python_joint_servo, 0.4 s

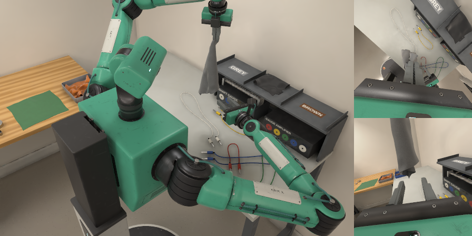R joints 70 47 -80 122 124 -4 -47, 516 19 1114, 23 97 -1, 97 -23 -3, 40. L joints 137 27 -101 88 119 -103 92, 551 131 1353, 17 11 -98, 56 -83 0, 2. Torso joints 642. Base. Camera -308 -653 1891, 49 59 -64, 77 -64 0
right.servo_j([1.214, 0.828, -1.401, 2.133, 2.170, -0.078, -0.828])
right.gripper.move(0.040)
left.servo_j([2.384, 0.471, -1.765, 1.527, 2.072, -1.801, 1.613])
left.gripper.move(0.002)
torso.move(0.642)
base.move(0.000, 0.000, 0.000)

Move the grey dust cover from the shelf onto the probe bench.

right.servo_j([1.217, 0.828, -1.401, 2.132, 2.171, -0.079, -0.826])
left.servo_j([2.376, 0.477, -1.753, 1.530, 2.065, -1.799, 1.564])
left.gripper.move(0.000)
